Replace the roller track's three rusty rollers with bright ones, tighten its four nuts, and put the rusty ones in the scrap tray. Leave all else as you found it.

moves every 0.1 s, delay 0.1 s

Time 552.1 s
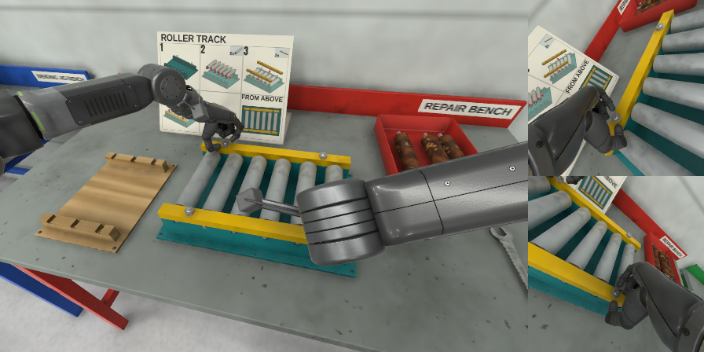C544 R523599310500600500525500597018t517524607i517569608m506544574r490541565l478540558e594530282 L473599378499600501429500429017t517476607i517431608m506457574r490459565l478460559e405541303

R501499500501462501500e533505478 L501498499500461500500
R501498500501460501500 L500498498500460500500
R500499500500459500500 L501498498500459500500
R500501500500459500500 L500501497500458500500
R499499501500461501500e515501487 L501498499500460500500
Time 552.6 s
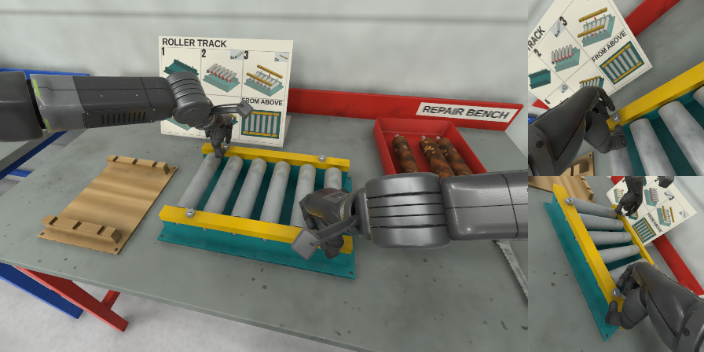C544 R523600311501600500456501590018t517524607i517569608m506544574r490540566l479539559e610534272 L473600378499600499492499400017t517476607i517431608m506457574r490460566l479461560e412532305

R500498501500463501500e509498491 L501498498500462500500e532494512
R499498501500465501500 L501499498500464500500
R499498500500465501500e504522503 L501497498500465500500
R499499499500465501500e503538508 L500500497499465500500
R500499499500475501500 L501499498499475500500e526500506
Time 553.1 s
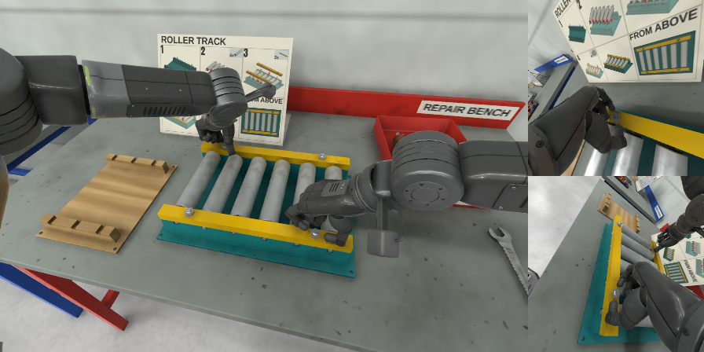C544 R523599311500600500413500549018t517524607i517569608m506544574r490540566l479539559e614536269 L474599377500600500551500414017t517476607i517431608m506457574r490460566l479461560e426529310

R500499499500489500500
L500497499500498501500
hold
hold
hold
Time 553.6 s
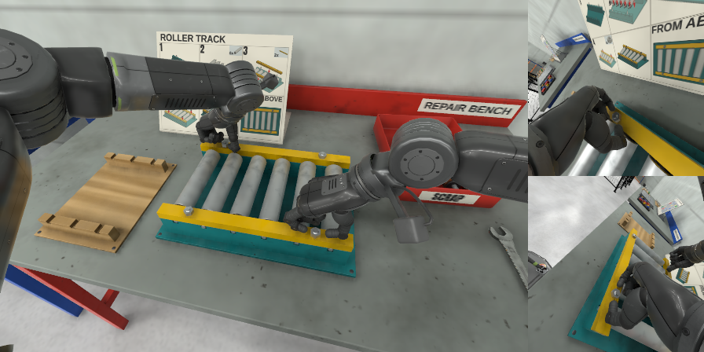C545 R523598310500600500402500522018t517524607i517569608m506544574r490540566l479539559e614543270 L474598376500600499573500432017t517476607i517431608m506457574r490460566l479461560e433528311

hold
hold
L499499499
R500500499t500503500i500497500 L499500499t500497500i500503500
Rt501505500i501495500 L499500499t500495500i500505500
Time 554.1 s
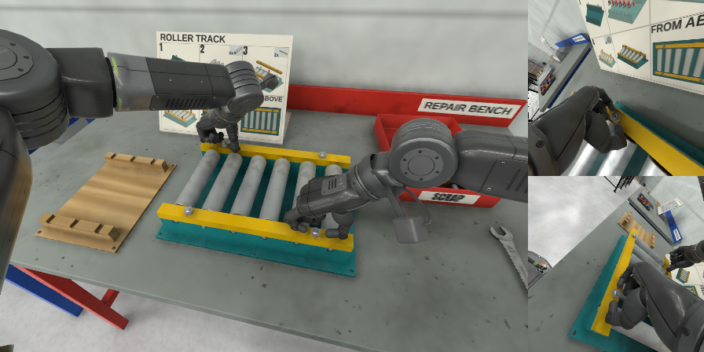C545 R523598310500600500403500522018t517524607i517569608m506544574r490540566l479539559e614543270 L474599376500600499573500432017t517476607i517431608m506457574r490460566l479461560e433528311

Ri501495500
Ri500495500 Li501505500
Rt500502500i500495500 Lt501498500i501505500
Rt500502500i501495500 Li501505500
Rt500503500i500500499 Lt500497500i499500500
